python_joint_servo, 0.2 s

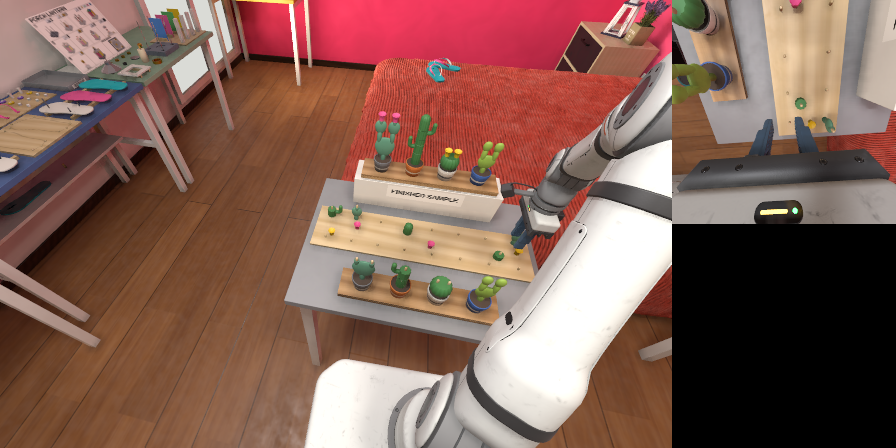R joints 26 30 108 0 43 67, 518 -221 153, 0 0 -100, 100 -5 0, 30. Torso joints 505. Base. Camera -1 162 752, 63 10 -77, 16 -99 0
arm.servo_j([0.449, 0.520, 1.882, -0.003, 0.743, 1.172])
arm.gripper.move(0.030)
torso.move(0.505)
base.move(0.000, 0.000, 0.000)

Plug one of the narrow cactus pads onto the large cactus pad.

arm.servo_j([0.463, 0.614, 1.736, -0.004, 0.788, 1.158])
